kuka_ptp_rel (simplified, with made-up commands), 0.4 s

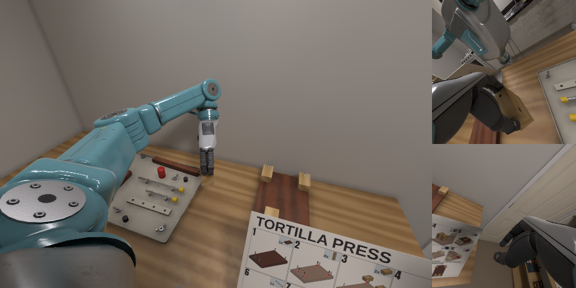R joints 89 44 -46 125 71 -115 65, 419 -201 404, 0 0 -100, 100 0 0, 7, tips 15 31 124, 15 63 125, 7 44 74. L joints 66 62 -53 63 104 -115 -119, 403 465 188, 0 1 -100, 55 83 1, 65, tips 15 -7 125, 24 -87 125, 6 -87 125. Torso joints 393. Base. Head 49 35. Camera 99 67 608, 54 62 -57, 76 -65 0

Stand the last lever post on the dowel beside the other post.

R: PTP_REL {A1 -0.04, A2 0.03, A3 0.00, A4 -0.02, A5 -0.03, A6 0.04, A7 -0.05}
R: GRIP(7.1)
L: PTP_REL {A1 14.99, A2 -7.31, A3 -23.60, A4 3.21, A5 5.00, A6 0.21, A7 -10.28}
L: GRIP(50.0)
